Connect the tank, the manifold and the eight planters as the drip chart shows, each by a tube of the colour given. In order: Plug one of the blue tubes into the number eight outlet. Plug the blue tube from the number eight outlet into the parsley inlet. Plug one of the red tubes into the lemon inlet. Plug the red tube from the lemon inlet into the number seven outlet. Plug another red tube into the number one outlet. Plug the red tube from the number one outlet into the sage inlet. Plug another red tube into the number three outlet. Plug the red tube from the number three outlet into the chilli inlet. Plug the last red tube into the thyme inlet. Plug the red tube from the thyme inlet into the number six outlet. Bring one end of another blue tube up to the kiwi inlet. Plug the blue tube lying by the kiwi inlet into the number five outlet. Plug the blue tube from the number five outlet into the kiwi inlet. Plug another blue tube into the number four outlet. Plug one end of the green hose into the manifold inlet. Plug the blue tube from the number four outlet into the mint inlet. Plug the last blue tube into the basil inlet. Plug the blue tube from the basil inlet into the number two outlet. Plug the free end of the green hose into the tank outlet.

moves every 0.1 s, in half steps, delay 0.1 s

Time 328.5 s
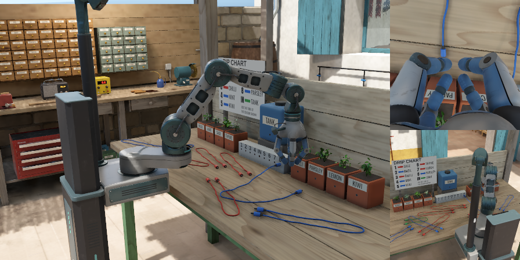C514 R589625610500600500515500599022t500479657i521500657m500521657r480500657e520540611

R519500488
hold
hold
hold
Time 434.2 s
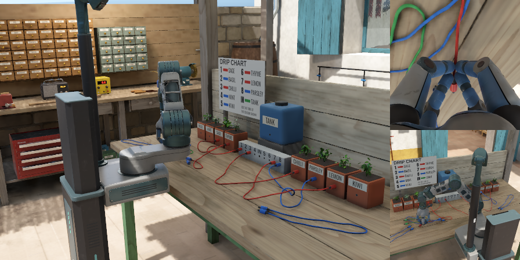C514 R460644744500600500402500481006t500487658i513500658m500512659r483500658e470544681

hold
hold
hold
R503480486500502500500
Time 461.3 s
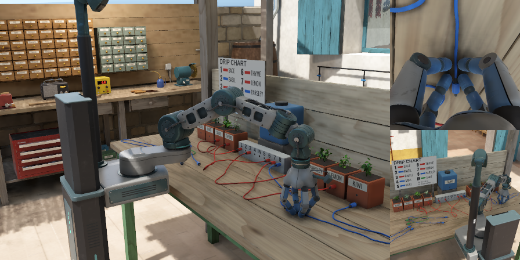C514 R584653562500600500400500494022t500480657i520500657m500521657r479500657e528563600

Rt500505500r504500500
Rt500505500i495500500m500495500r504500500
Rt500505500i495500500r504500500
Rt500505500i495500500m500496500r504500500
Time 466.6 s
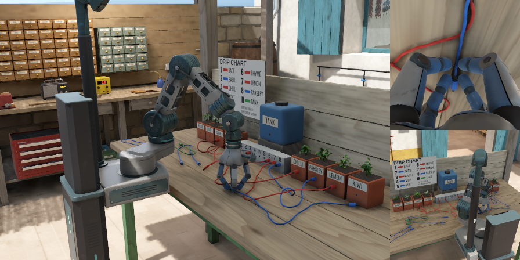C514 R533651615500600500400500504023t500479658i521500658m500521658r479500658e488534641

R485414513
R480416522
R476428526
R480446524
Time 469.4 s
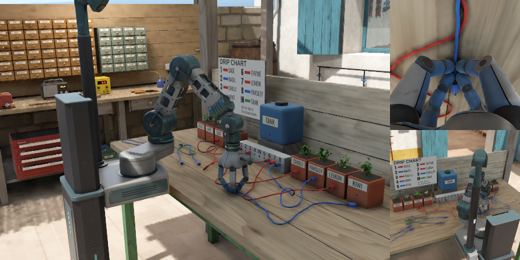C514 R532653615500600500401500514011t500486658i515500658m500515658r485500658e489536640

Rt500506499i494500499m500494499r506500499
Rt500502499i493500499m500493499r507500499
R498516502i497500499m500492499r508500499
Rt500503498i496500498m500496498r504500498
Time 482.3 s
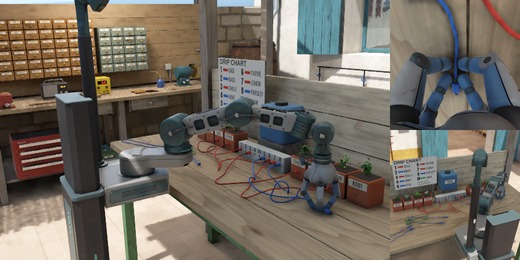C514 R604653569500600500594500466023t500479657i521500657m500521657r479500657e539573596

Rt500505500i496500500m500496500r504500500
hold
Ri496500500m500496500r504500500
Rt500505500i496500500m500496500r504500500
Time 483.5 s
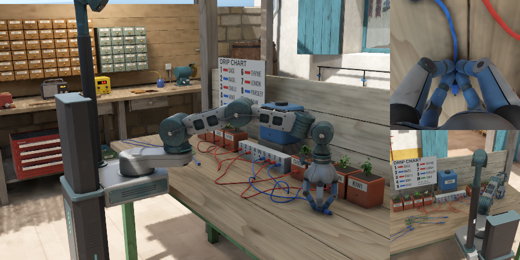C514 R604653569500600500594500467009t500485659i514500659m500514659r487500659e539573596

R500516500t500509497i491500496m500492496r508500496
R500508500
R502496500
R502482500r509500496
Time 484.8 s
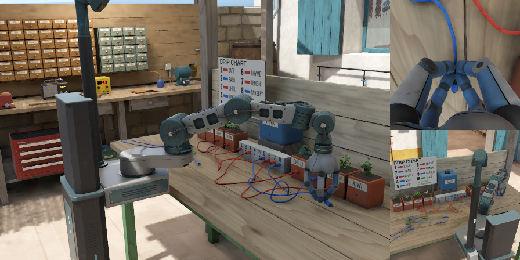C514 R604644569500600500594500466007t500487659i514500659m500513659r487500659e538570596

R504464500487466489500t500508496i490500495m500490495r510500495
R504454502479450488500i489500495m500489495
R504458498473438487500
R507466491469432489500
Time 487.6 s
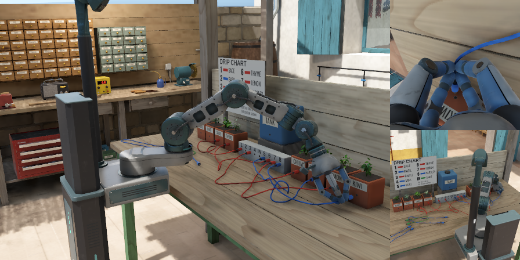C514 R620645567536584461530529591007t500488659i513500659m500513660r488500659e536559613

R507498505496502504500
R513496513495502507500
R513498513497502506500
R511500507
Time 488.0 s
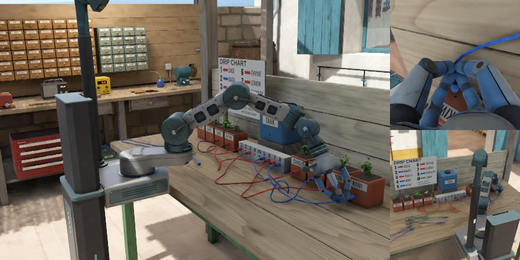C514 R622645568534584459530532590007t500488659i513500659m500513660r488500659e537561614

R508500503
R509498505
R505500506
hold
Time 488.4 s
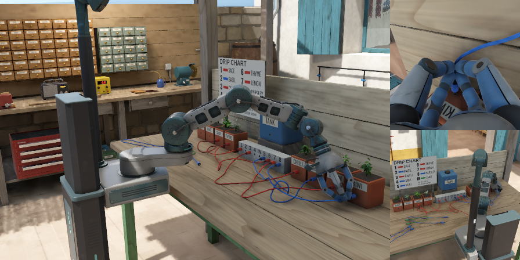C514 R624645570532585458530533590007t500488659i513500659m500513660r488500659e539564615

hold
hold
hold
R506502501500500498500t500511494i486500492m500485492r514500492
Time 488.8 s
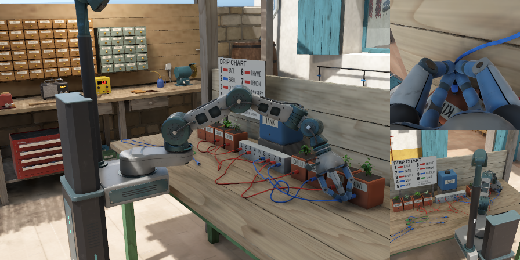C514 R624645570533585458530533590007t500488659i513500659m500513660r488500659e539564615

R511502505t500513493i482500490m500482490r518500490
R511502509502498498500
R513498511
R515496511
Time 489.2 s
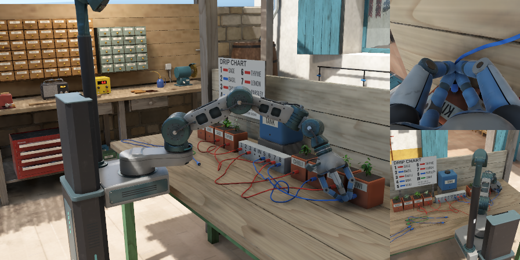C514 R625646571533585458530532590005t500488658i512500659m500513659r488500659e540565615

R515498513500498498500m500482490
R516498517
R518498518
hold
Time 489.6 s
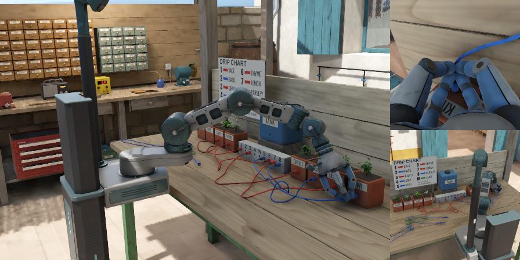C514 R626645571533585458531532590005t500488658i513500659m500512659r488500659e540567616

R511498513
hold
hold
R505500510t500515492i479500487m500479487r521500487
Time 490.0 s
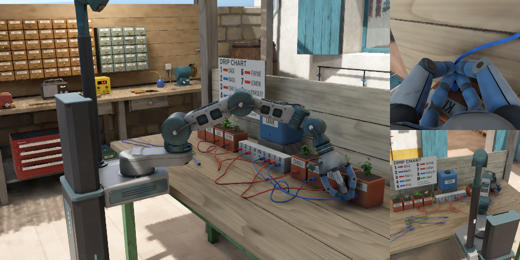C514 R627645572533584458531532590005t500488658i513500659m500512659r488500659e541568616

R498500504t500518489i474500483m500474483r526500483
Rt500512493i481500488m500481488r518500488
Rt500499497i497500495m500496495r503500495
Rt500491499i507500499m500507498r492500498
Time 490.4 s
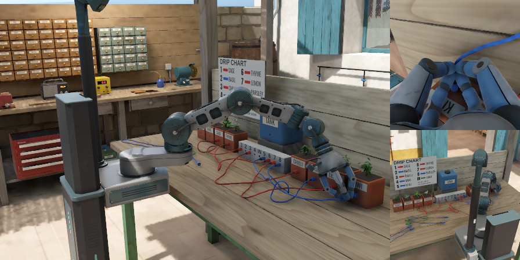C514 R627645572534584458530532590004t500489658i512500658m500512659r488500658e540566616

Rt500490500i509500499m500509499r490500499
Rt500489502i509500501m500510501r489500501
Rt500495501m500505501r493500501
R500500498t500499500i501500500r498500500
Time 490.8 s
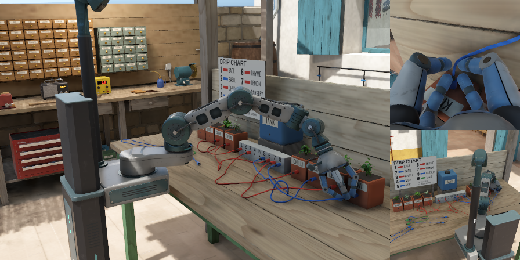C514 R627645573535584459530532590023t500478658i521500657m500520657r479500657e540566616

R496496500t500502500r501500500
R480484506i499500500
R461470514t500501500
R435462532
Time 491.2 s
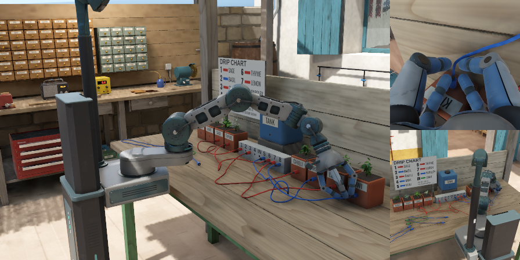C514 R624643573535584459529532590023t500479658i521500657m500521658r478500657e539563617

R417464552
R408470567502502500500e431424553
R407476573506506499500e429436557
R407480577510516499500e431446553
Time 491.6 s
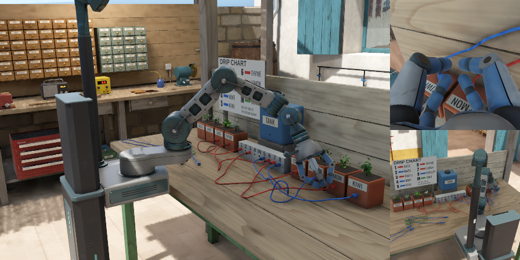C514 R607636585536584460531530590023t500479658i521500657m500521658r479500657e526547624

R409482579514524499500e432454549
R413486579518528498500
R419486578520532496500
R423488576522534496500
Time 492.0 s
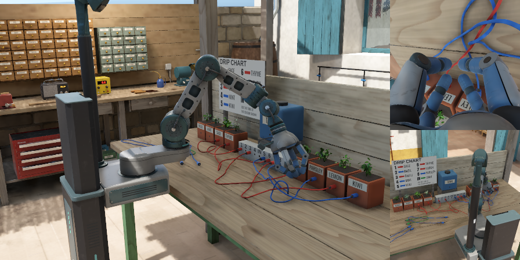C514 R588632601532587463546520586023t500479658i521500657m500521658r479500657e511536635

R427490575522536496500
R427490575522540498500
R429492575522542498500
R431492573522542498500
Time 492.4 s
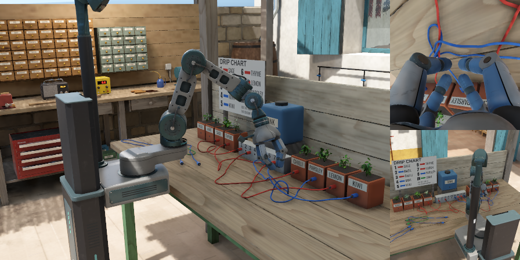C514 R572630618526591469569505573023t500479658i521500657m500521658r479500657e497531643

R432494571522542498500
R433494573522544498500
R433496575520544500500
R433496577520544502500
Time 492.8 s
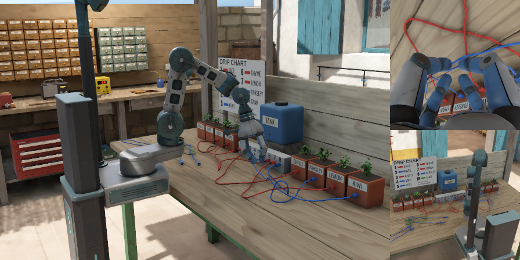C514 R557629633520595476588493548023t500479658i521500657m500521658r479500657e485528648

R433494577520546502500
R431492577518546502500
R431492579518546502500
R433492579516544502500
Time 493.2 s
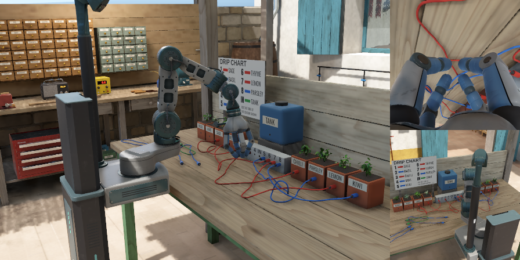C514 R542628650513598484598489515023t500479658i521500657m500521658r479500657e473527653

R431492579515544505500
R429492579515542507500
R429494581515540507500
R431496581513538507500
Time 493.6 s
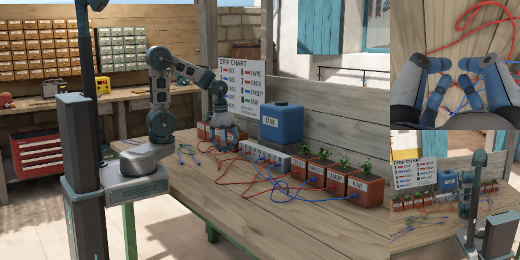C514 R527626667507599491598491483023t500479658i521500657m500521658r479500657e462527656

R434496583511536507500
R434496585511534505500
R432496583509530505500
R433498579507520505500
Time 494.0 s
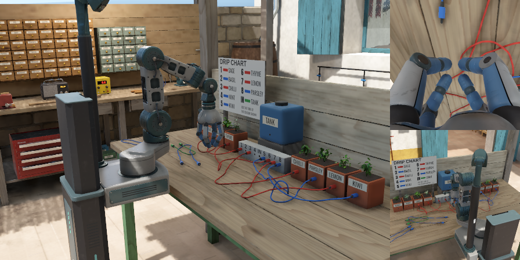C514 R514626682503600497591496460023t500479658i521500657m500521658r479500657e453527659

R442500570504512504500
R457500554e479500516
R470500539
R482500522
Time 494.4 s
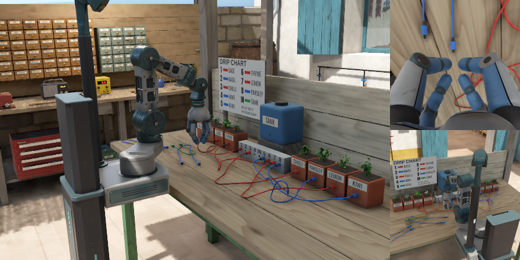C514 R500625698500600500587500450023t500479658i521500657m500521658r479500657e448527662

hold
hold
hold
hold
R499522512
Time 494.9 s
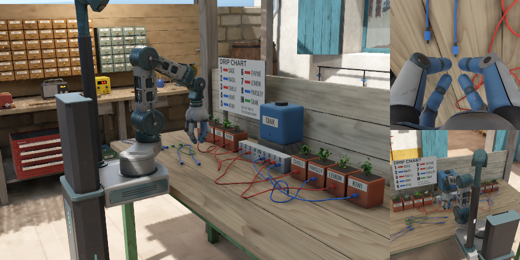C514 R499625700500600500587500450023t500479658i521500657m500521658r479500657e447527663

R495548527
R491572535
R491582533
R494580525
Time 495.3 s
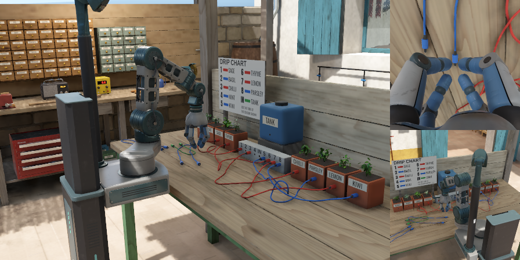C514 R498635704500600499587500450023t500479658i521500657m500521658r479500657e452527668

R496570517
R497552508
R498538504
R500530500502502500500
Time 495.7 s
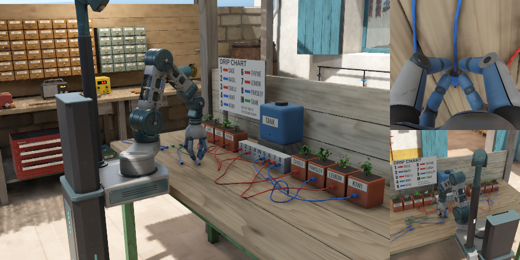C514 R497649708500600499587500450023t500479658i521500657m500521658r479500657e461530677

R502528500
R502518498
Rt500504500i496500500m500496500r504500500
hold
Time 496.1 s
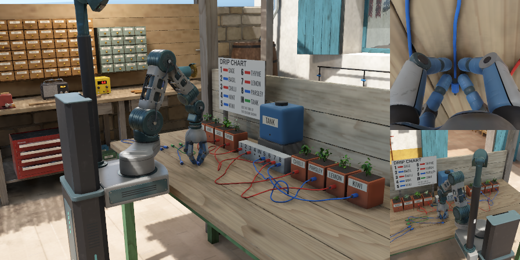C514 R497653709500600500586500449022t500480657i520500657m500521657r479500657e464532679

Rt500504500
Rt500504500i496500500m500496500r504500500
R500514500t500504500i496500500m500496500
Rr504500501
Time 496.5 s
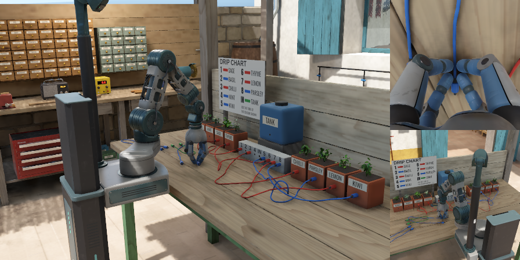C514 R497653709500600500586500449015t500483657i517500657m500517657r483500657e464532679

Rt500504501i496500501m500496501r504500501
Rt500504500i496500500
Rt500505500i495500500m500495500r505500500
Rt500507499i493500499m500493499r507500499
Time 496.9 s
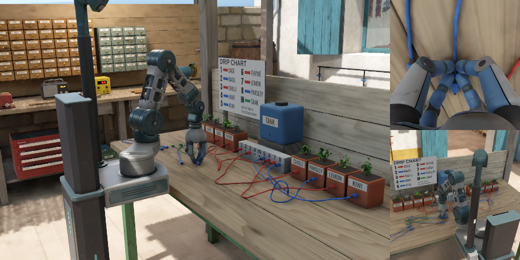C514 R497653709500600500586500449010t500486658i514500658m500515658r485500658e464532679

Rt500503499
Rt500502499i492500499m500492499r508500499
Ri497500498m500494498r508500498
R500508500t500505498i494500497m500494497r506500497
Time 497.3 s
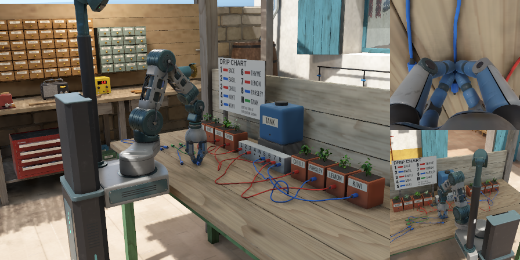C514 R497653709500600501586500449008t500487659i513500659m500514659r486500659e463531679

R500496500t500508497i491500495m500491495r509500495
R500484500
R500470498t500507497
R500462500
